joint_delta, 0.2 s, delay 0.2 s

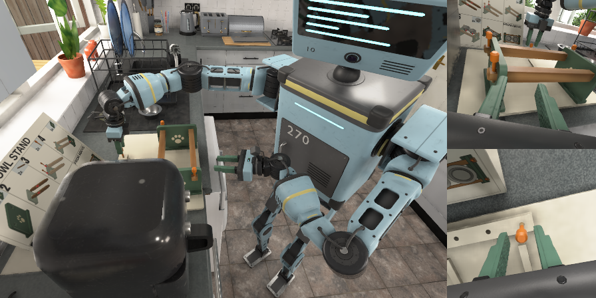R joints 102 48 -102 47 -84 79 28, 579 -525 73, 6 -4 -100, -49 -87 0, 35. L joints 72 10 -97 121 -17 -64 -100, 346 -173 133, 63 -75 -17, -76 -64 1, 40. Torso joints 503. Base. Camera 724 281 708, -50 -57 -65, -78 62 5

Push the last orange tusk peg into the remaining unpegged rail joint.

R496502501501501495500465 B500500500
